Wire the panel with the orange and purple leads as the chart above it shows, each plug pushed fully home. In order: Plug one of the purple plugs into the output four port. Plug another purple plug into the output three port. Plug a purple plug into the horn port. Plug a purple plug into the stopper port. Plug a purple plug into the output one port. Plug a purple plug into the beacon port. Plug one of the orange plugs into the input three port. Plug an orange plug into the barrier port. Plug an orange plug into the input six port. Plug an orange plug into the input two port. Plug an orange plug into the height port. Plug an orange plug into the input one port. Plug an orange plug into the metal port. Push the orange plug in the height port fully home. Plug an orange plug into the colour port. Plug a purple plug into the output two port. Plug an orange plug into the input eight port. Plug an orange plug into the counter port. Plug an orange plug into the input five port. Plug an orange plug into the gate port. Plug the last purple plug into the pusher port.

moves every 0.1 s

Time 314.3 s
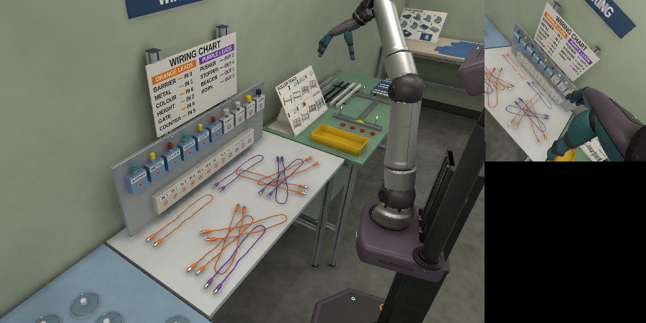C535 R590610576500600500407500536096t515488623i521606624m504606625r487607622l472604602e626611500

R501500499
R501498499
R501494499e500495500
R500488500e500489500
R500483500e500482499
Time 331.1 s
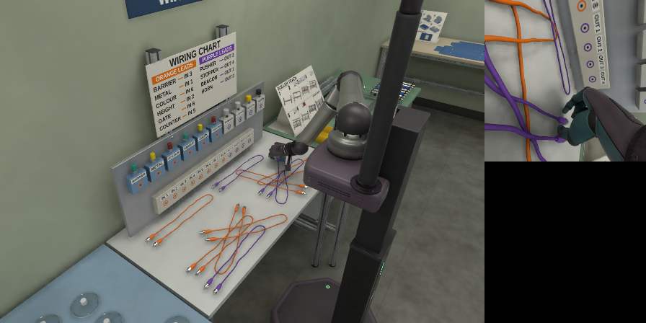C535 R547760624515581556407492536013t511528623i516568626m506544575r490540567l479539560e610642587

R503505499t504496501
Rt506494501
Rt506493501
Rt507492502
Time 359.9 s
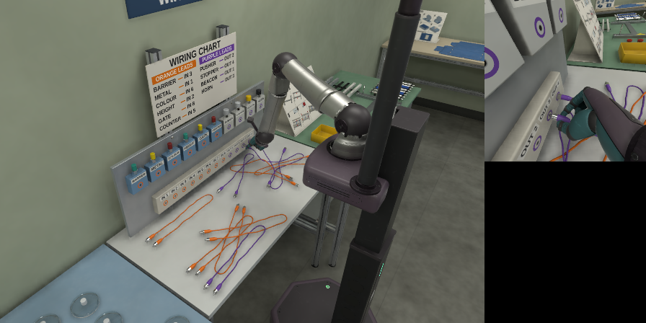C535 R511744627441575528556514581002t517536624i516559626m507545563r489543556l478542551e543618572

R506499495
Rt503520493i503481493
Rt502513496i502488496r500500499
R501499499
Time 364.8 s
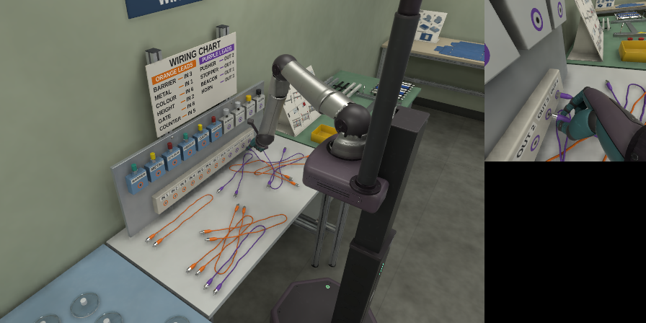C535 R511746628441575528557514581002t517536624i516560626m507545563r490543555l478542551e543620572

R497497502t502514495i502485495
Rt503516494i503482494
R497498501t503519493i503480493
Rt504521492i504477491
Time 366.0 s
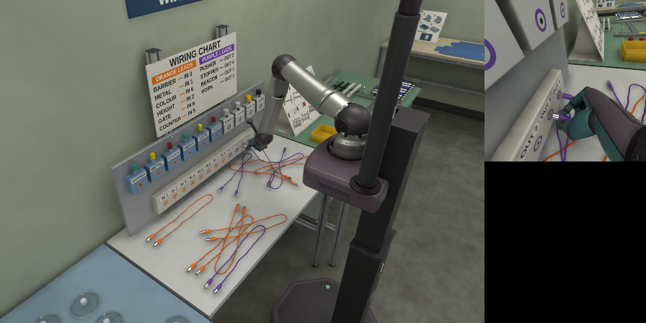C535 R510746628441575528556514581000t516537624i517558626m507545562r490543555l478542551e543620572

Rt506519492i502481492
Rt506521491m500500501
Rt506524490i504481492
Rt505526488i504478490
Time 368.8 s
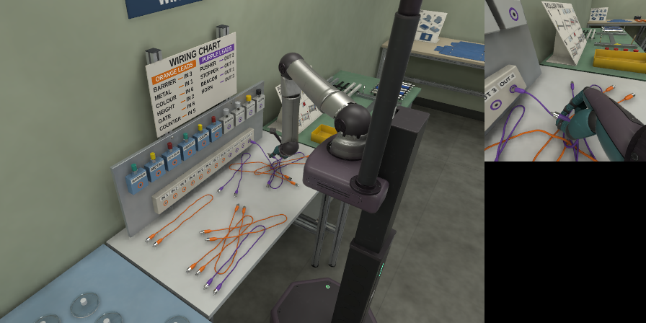C535 R542748612449580532557504582000t519537624i516558626m507545563r490543555l478542551e550621577

R534521490503500494500t497511496i501489496
R523524493502500496500t498511496
R512525495i502488496
R505522497
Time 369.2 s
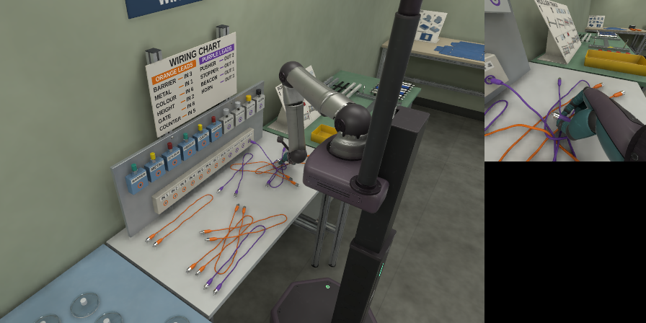C535 R551756610453582534557498582000t518537624i516558626m507545563r490543555l478542551e551631579

R502515498
hold
Rt497512496i503484494
Rt497514495i503481493
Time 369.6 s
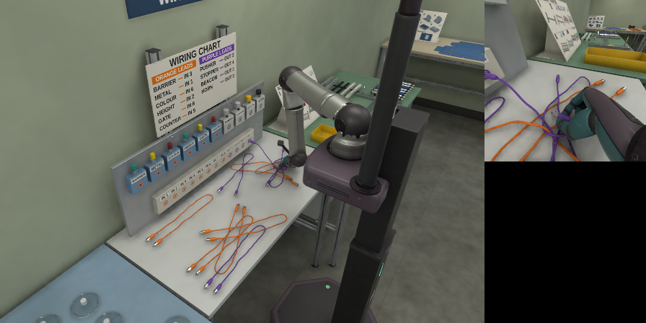C535 R552760610454582534557498582000t520538623i516559626m507545563r490543555l478542551e551634579

Rt498517494i504479491
Rt498519493i505476490
Ri504476490r500500501
Rt496510496i501486494m500498503r500499502l501499503
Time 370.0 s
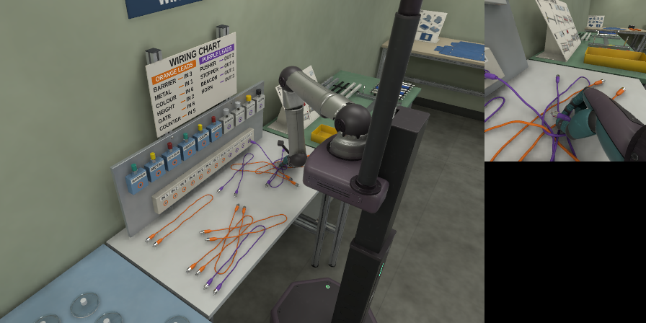C535 R552760610454582534557498582000t520538624i515559626m507545563r490543556l478542551e551634579

Rt495497499i500499498m500497506r500498506l501497505
Rt495491501i500505499m499499510r500498509l500499506
Rt494490501i500505499l500499504
R500501498t494489501i499505500
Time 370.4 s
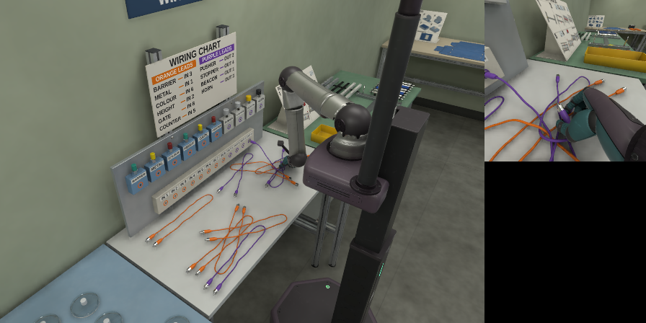C535 R552760610454582534557498582005t518534624i516563625m506543572r490540564l478540557e551634579

Rt494490501m500500502r500500502l500500502
Rm500500501
Rt494492501l501500502
Rt494492501
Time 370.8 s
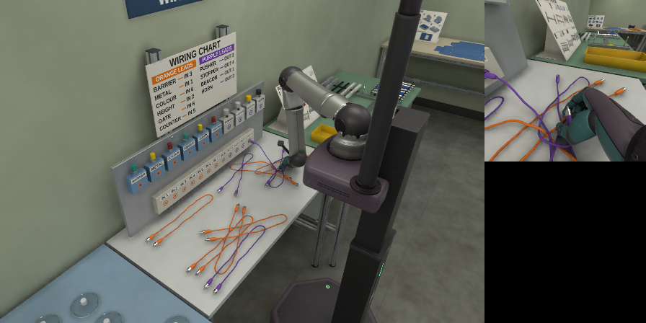C535 R552760610454582534557498582010t517530624i515566625m506543574r490540566l478540559e551634579

R500498497t494492501
R502491495
R504482494t494492501l500499500
R506472494t496495501
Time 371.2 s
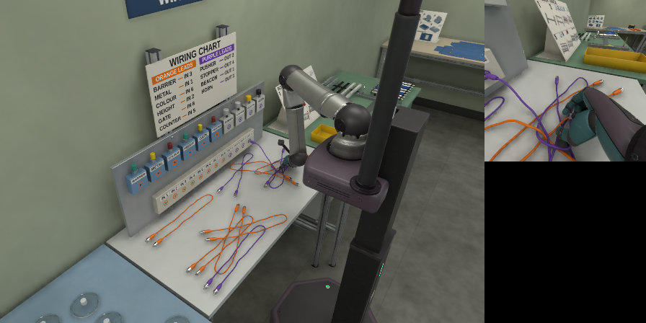C535 R553758609454582534557498582017t511523624i515566625m506544574r490540566l479539559e551632579

R508468495t502503500
R507470495t504506500
R506478496
R503487498
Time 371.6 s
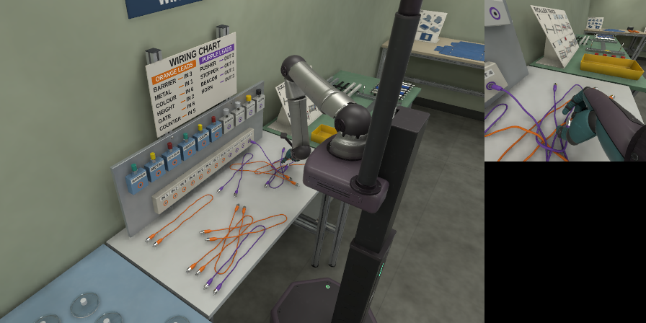C535 R555748607454582534557498582013t514527625i515566625m506544574r490540566l478539559e552623578

hold
Rt501501500
hold
hold
R501496499498494496500t500502499i500499500
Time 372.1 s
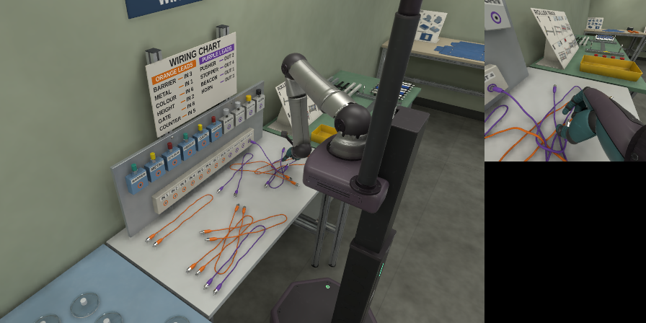C535 R555746607454582534557498582012t515528625i515566625m506544574r490540566l478539559e553621578

R501492498496488492500t501507498i501495499m500500499r500500499l500500499
R500486498493479485500t500503499i500499500m500500501l501500500
R499482498492473481500t501505499i501496499m500500499r500500499l501501499
R499480499493468477500t500508498i501492498m500500497r500500497l501501498
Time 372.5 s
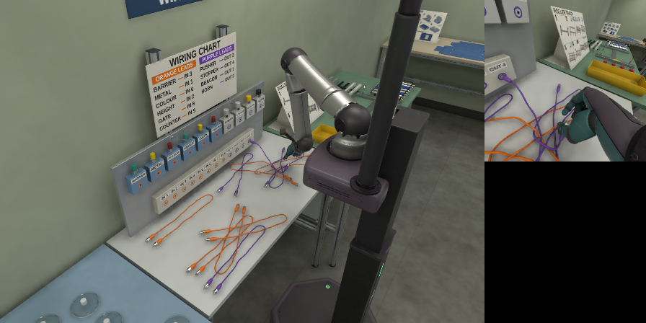C535 R555743606461590520539497592006t515533623i516563625m506543574r490540565l479539559e551614575

R499481498495467475500t500509498l501500497
R497483497497466474500t499494501i499504501m500500502r500500501l500500502
R496484496499466474500m500500502l500500502
R496485495502467474500t500491502m500500502l500500502
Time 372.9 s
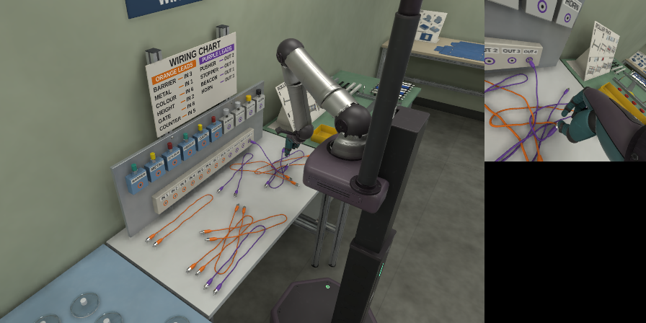C535 R555738605485599504498495600005t515533623i516562625m506543574r490540565l479539559e545604567

R497486494505467474500m500500501l500500501e465495468
R498489493508467475500e461504467
R497491493511467476500
R498495492513467478500
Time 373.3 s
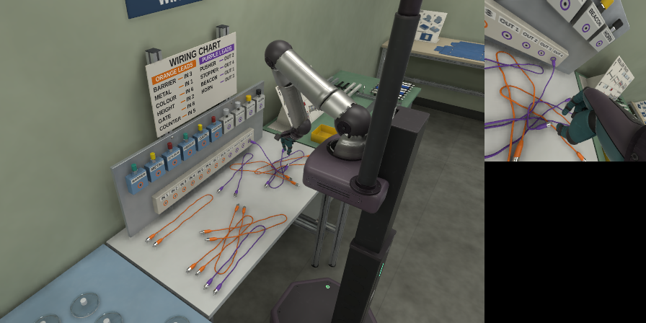C535 R555734603512599512458494591009t515530624i515564625m506543574r490540566l479539560e533604556

R498499492515467479500
R499504492517467481500
R500510492518467484500
R501520493517471488500
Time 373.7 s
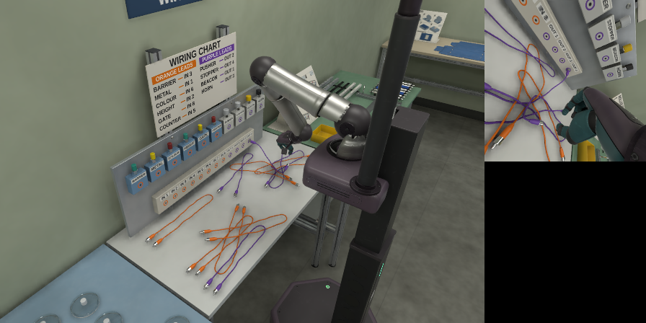C535 R555734602525589538425493566009t515530624i515564625m506543575r490540566l479539560e520616547

R503530494513476491500
R504533495508483495500
R504529497504490498500
R504518498
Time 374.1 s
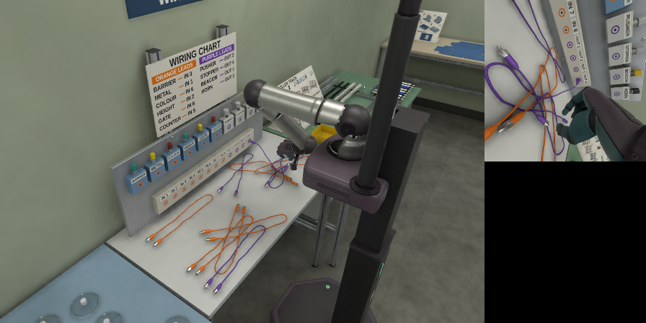C535 R555744601521582554411493546009t515530624i515564625m506543575r490540566l479539560e516636546

R502509499
hold
hold
hold
hold
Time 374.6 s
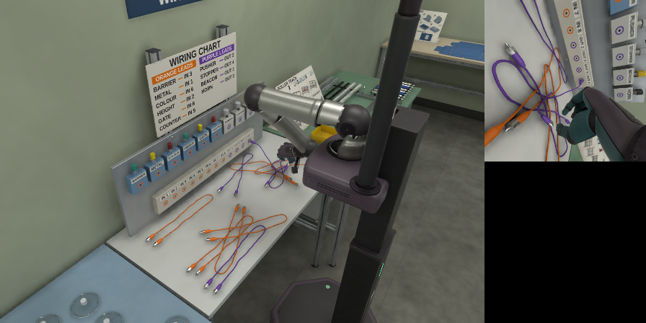C535 R555746601520582554411492545009t515530624i515564625m506543575r490540566l479539560e516638547

Re509490513
Re520481527
Re531472539
Re537470542
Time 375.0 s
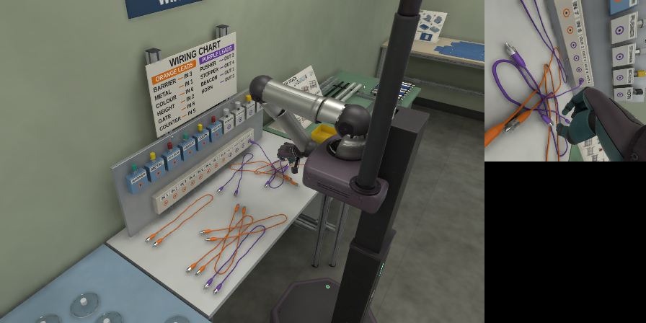C535 R555746601520582554411492545009t515530624i515564625m506543575r490540566l479539560e521633554

Re541473541
R501499500e544475539
Re546479536
Re549482534
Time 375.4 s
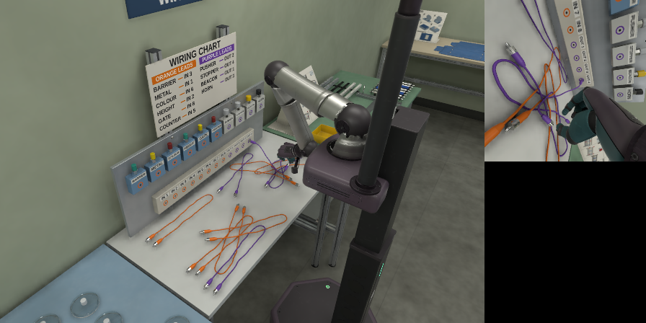C535 R556746601520581554411492545009t515530624i515564625m506543575r490540566l479539560e535625568

Re552485532
Re548487527
hold
hold
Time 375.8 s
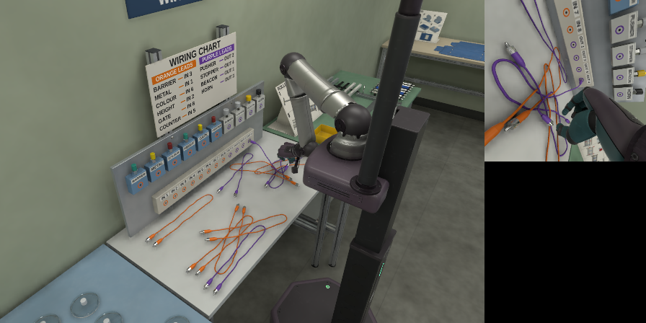C535 R556746601520582554411492545009t515530624i515564625m506543575r490540566l479539560e551620577

hold
hold
R500507502503499499500
R500516504506499497500
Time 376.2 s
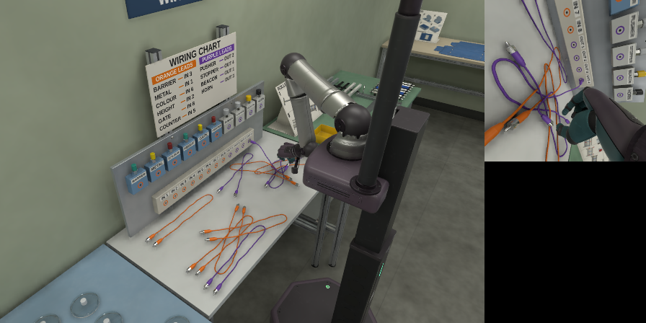C535 R556747601520581555411492544009t515530624i515564625m506543575r490540566l479539560e551621577

R500525506509499496500
R500528506509500496500
R500529504507500497500
R499526502
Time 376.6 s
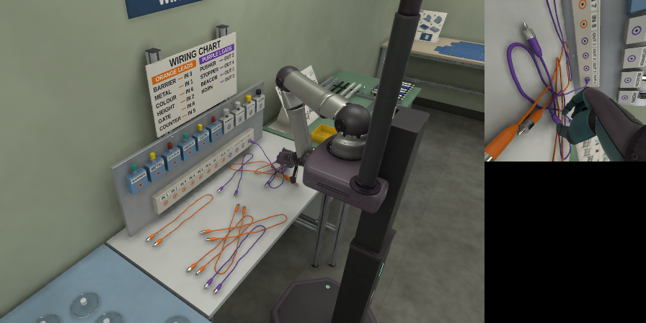C535 R555757604524574563410492543009t515530624i515564625m506543575r490540566l479539560e548633577

R499517500
hold
R501502499
hold
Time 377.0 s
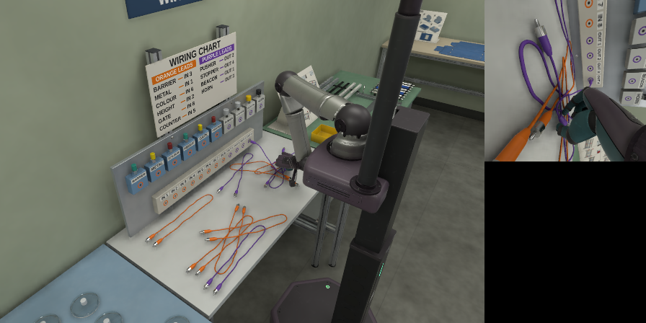C535 R555760604524574563410492543009t515530624i515564625m506543575r490540566l479539560e547638577

hold
Ri500500501
Rt500504500i501497500
Ri501496500
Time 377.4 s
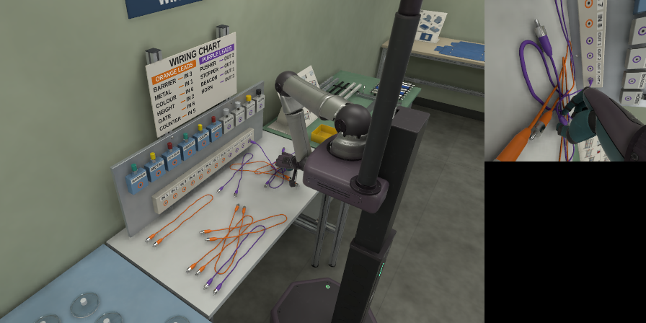C535 R555760604523574563410492543008t515531624i515564626m506543574r490540566l479539560e547638577

Rt500504500i501495500
Rt500503500
Rt500503501i501494500
Rt500503500i501492499
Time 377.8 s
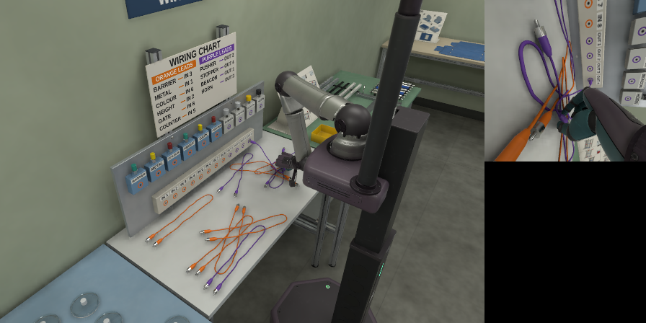C535 R555759604523574564410491543004t515534625i515562627m506543574r490540566l479539560e547638577

Rt500501500i501496499
Rt500511497i502486496m500500499r500500499l500500499
Rt502521492i504478491m500500497r500500497l500500497
Rt502527488i505471487l501500497
